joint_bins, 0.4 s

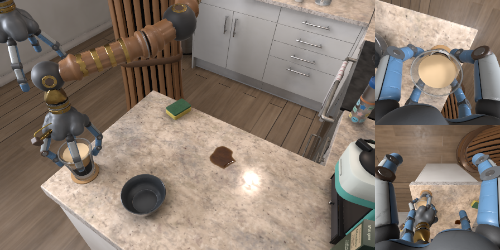R joints 85 94 -77 131 101 -97 -44, 474 -419 309, 0 0 -100, 0 100 0, 195, tips 0 -110 179, 109 0 179, 0 109 179, -109 0 179. L joints -18 80 -89 56 -111 82 1, 700 -320 96, 20 1 -98, 25 -97 5, 85, tips 0 53 179, 55 0 180, 0 -52 179, -53 0 179. Torso joints 430. Camera 1288 -86 800, -67 15 -72, 21 98 1

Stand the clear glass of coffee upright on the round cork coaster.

128 128 128 128 128 128 128 255 128 128 128 128 128 128 128 128 128 128 128 128 128 128 128 128 128 128 128 255 128 171 127 188 128 113 128 81 127 62 127 108 128
